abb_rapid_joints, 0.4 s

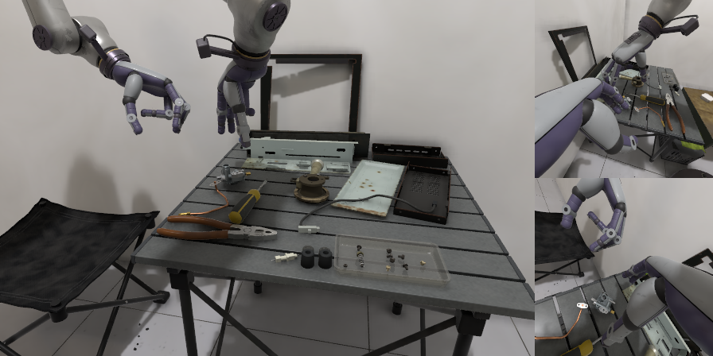R joints -15 83 60 18 22 -69, 600 36 110, -3 -6 -100, 41 91 -7, 106, tips 17 -13 136, 28 115 137, 5 115 138, -11 31 88. L joints 24 67 106 -93 -33 52, 500 154 125, -30 -54 -78, -88 48 1, 56, tips 16 -16 137, 26 -88 138, 5 -88 138, -11 -31 88. Camera 145 -487 320, 66 63 -40, 69 -72 -1
T_ROB_R: MoveAbsJ [-14.6,83.0,60.2,17.5,22.5,-68.6], vmax, fine, tool0;
T_ROB_R: g_MoveTo 105.6;
T_ROB_R: Set_thumb [16.8,-12.6,135.6];
T_ROB_R: Set_index [28.4,115.1,137.2];
T_ROB_R: Set_middle [5.5,115.5,137.6];
T_ROB_R: Set_ring [-10.9,30.5,88.2];
T_ROB_L: MoveAbsJ [23.8,67.4,105.8,-92.7,-32.8,52.4], vmax, fine, tool0;
T_ROB_L: g_MoveTo 55.7;
T_ROB_L: Set_thumb [16.0,-15.6,136.6];
T_ROB_L: Set_index [25.8,-87.6,137.9];
T_ROB_L: Set_middle [5.5,-88.1,137.9];
T_ROB_L: Set_ring [-10.9,-30.5,88.2];

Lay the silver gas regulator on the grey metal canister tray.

T_ROB_R: MoveAbsJ [-15.3,83.2,59.9,18.2,23.2,-69.9], vmax, fine, tool0;
T_ROB_R: Set_thumb [16.9,-12.7,135.9];
T_ROB_R: Set_index [28.5,115.3,137.2];
T_ROB_R: Set_middle [5.5,115.6,137.5];
T_ROB_R: Set_ring [-10.9,30.4,88.2];
T_ROB_L: MoveAbsJ [23.8,67.4,105.8,-92.6,-32.8,52.3], vmax, fine, tool0;
T_ROB_L: g_MoveTo 56.1;
T_ROB_L: Set_thumb [16.1,-15.9,137.3];
T_ROB_L: Set_index [25.5,-87.5,138.0];
T_ROB_L: Set_ring [-10.9,-30.6,87.5];
